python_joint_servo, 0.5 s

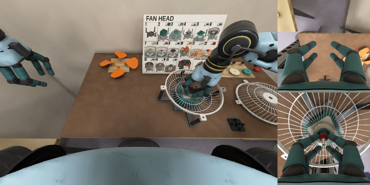R joints 114 71 -100 131 -74 95 0, 349 -237 102, -3 1 -100, -51 -86 0, 20, tips 18 -18 131, 19 18 131, -19 14 130, -19 -14 130. L joints 119 83 -87 120 -70 116 41, 344 348 196, 0 0 -100, 100 0 0, 36, tips 18 26 131, 19 -26 131, -19 -26 131, -19 26 131. Torso joints 579. Base. Head 0 57. Camera 122 0 445, 54 0 -84, 0 -100 0
right.servo_j([1.998, 1.244, -1.745, 2.287, -1.290, 1.656, 0.004])
right.gripper.move(0.020)
right.move_thumb(0.018, -0.018, 0.131)
right.move_index(0.019, 0.018, 0.131)
right.move_middle(-0.019, 0.014, 0.130)
right.move_ring(-0.019, -0.014, 0.130)
left.servo_j([2.085, 1.455, -1.525, 2.092, -1.220, 2.017, 0.722])
left.gripper.move(0.036)
left.move_thumb(0.018, 0.026, 0.131)
left.move_index(0.019, -0.026, 0.131)
left.move_middle(-0.019, -0.026, 0.131)
left.move_ring(-0.019, 0.026, 0.131)
torso.move(0.579)
base.move(0.000, 0.000, 0.000)
head.move(0.001, 1.000)

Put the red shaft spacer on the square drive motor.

right.servo_j([1.993, 1.245, -1.748, 2.290, -1.297, 1.651, 0.004])
right.gripper.move(0.005)
right.move_index(0.019, 0.016, 0.131)
